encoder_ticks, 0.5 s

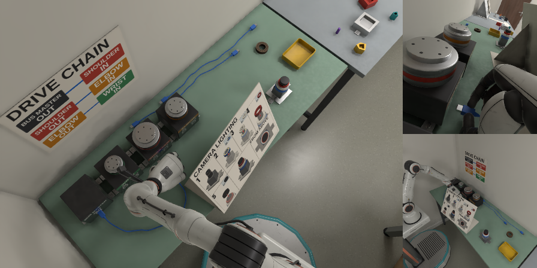R joints -6 28 109 -72 66 133, 629 -106 32, 29 -10 -95, -23 -97 3, 3, tips 24 49 154, 26 81 157, 9 64 89, -14 61 80, -31 59 72. Torso joints 509. Base. Camera 325 50 1245, 20 -27 -94, -82 -57 -1
1980,2362,3292,1233,2795,3566,3,24,49,154,26,81,157,9,64,89,-14,61,80,-31,59,72,509,0,0,2048

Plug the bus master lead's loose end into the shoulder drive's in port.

1983,2367,3286,1234,2790,3567,0,26,63,148,29,66,149,9,64,89,-14,62,79,-30,59,72,509,0,0,2048
